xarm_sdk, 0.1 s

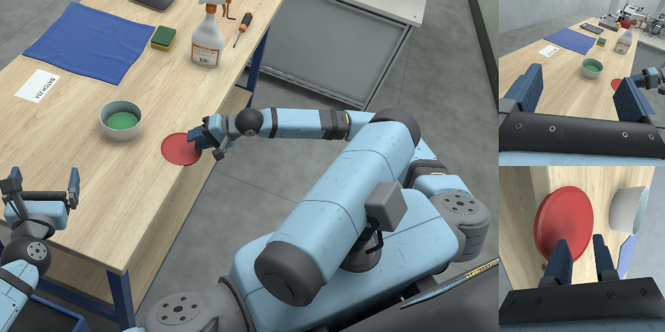R 615 33 947, 36 72 -59, 27 53 80, 30. L 440 420 1180, 94 -34 -7, -34 -94 1, 94. Camera -109 378 1926, 48 -37 -79, -42 -89 16
right.set_servo_cartesian([615.0, 32.6, 947.0, 126.5, -0.1, 153.5])
right.set_gripper_position(269)
left.set_servo_cartesian([439.7, 419.9, 1179.8, 171.1, -86.0, -10.8])
left.set_gripper_position(850)

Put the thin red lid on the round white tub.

right.set_servo_cartesian([605.5, 12.8, 946.2, 117.5, -0.3, 153.8])
left.set_servo_cartesian([439.7, 419.8, 1179.7, 171.1, -86.0, -10.8])
